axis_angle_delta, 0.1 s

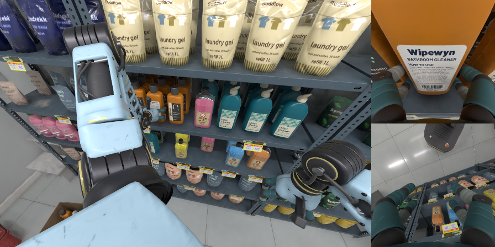R 403 42 1160, 1 -1 -100, -41 91 -1, 64, tips 19 -40 131, 19 40 131, -19 40 131, -19 -40 131. L 315 683 1129, 64 64 -42, 70 -71 -1, 71, tips 19 42 131, 19 -45 131, -19 -45 131, -19 43 131. Camera 100 73 1607, 41 61 -68, 83 -56 0

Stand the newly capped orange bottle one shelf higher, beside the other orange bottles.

right position: 0.0 0.0 0.0; gripper: 6.4; thumb: 0.0 0.0 0.0; index: 0.0 0.0 0.0; middle: 0.0 0.0 0.0; ring: 0.0 0.0 0.0
left position: 0.0 -0.1 0.0; rotation: 0.56 0.76 -0.33 0.1; gripper: 5.7; thumb: 0.0 -0.7 0.0; index: 0.0 1.1 -0.1; middle: 0.1 1.1 -0.1; ring: 0.1 -1.0 -0.1
